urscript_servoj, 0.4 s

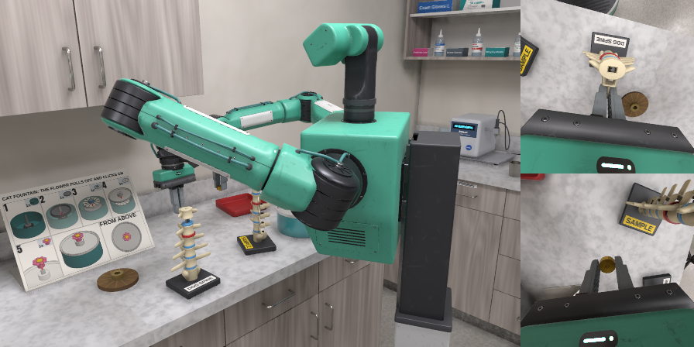R joints 102 52 -102 107 96 -85 -13, 567 -269 212, 0 0 -100, -92 39 0, 25. L joints 116 15 -118 95 119 -73 44, 554 20 231, -9 4 -100, 41 91 0, 4. Torso joints 761. Base. Camera -117 1036 679, 36 -89 -28, -93 -37 -3
servoj([1.7777, 0.9085, -1.7829, 1.8631, 1.6771, -1.4848, -0.2344]) # right
rq_move(197) # right
servoj([2.0253, 0.2547, -2.0566, 1.6554, 2.0763, -1.2685, 0.7624]) # left
rq_move(245) # left
set_torso([0.761])
set_base([0.000, 0.000, 0.0000])

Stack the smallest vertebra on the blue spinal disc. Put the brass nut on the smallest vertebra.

rq_move(255) # right
servoj([2.0100, 0.2518, -2.0621, 1.6558, 2.0633, -1.2559, 0.7677]) # left
rq_move(255) # left
set_base([0.000, 0.000, -0.0003])
